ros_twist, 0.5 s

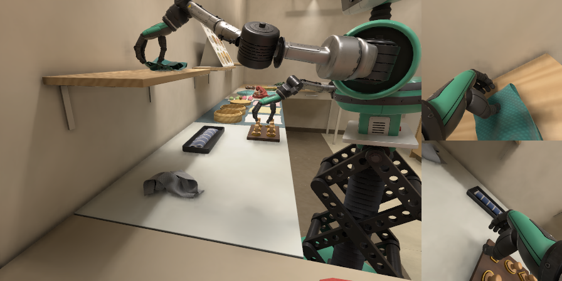R 430 -91 129, 16 8 -98, 87 46 18, 40, tips 15 19 124, 21 74 125, 4 74 125, -12 75 122, -27 77 109. L 705 344 402, 15 8 -98, -86 -48 -17, 38, tips 15 -20 124, 21 -73 125, 4 -73 125, -13 -73 121, -28 -76 109. Base. Camera 34 971 406, 52 -79 -33, -84 -55 0

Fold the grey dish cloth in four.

right_twist: {linear: {x: 0.000, y: 0.000, z: 0.000}, angular: {x: 0.00, y: 0.00, z: 0.00}}
right_gripper: {position: 0.040}
right_thumb: {thumb_x: 0.000, thumb_y: 0.000, thumb_z: 0.000}
right_index: {index_x: 0.000, index_y: 0.000, index_z: 0.000}
right_middle: {middle_x: 0.000, middle_y: 0.000, middle_z: 0.000}
right_ring: {ring_x: 0.000, ring_y: 0.000, ring_z: 0.000}
right_little: {little_x: 0.000, little_y: 0.000, little_z: 0.000}
left_twist: {linear: {x: 0.006, y: 0.004, z: 0.001}, angular: {x: 0.03, y: -0.04, z: -0.04}}
left_gripper: {position: 0.038}
left_thumb: {thumb_x: 0.000, thumb_y: 0.000, thumb_z: 0.000}
left_index: {index_x: 0.000, index_y: 0.000, index_z: 0.000}
left_middle: {middle_x: 0.000, middle_y: 0.000, middle_z: 0.000}
left_ring: {ring_x: 0.000, ring_y: 0.000, ring_z: 0.000}
left_little: {little_x: 0.000, little_y: 0.000, little_z: 0.000}
cmd_vel: {linear: {x: 0.000, y: 0.000}, angular: {z: 0.000}}
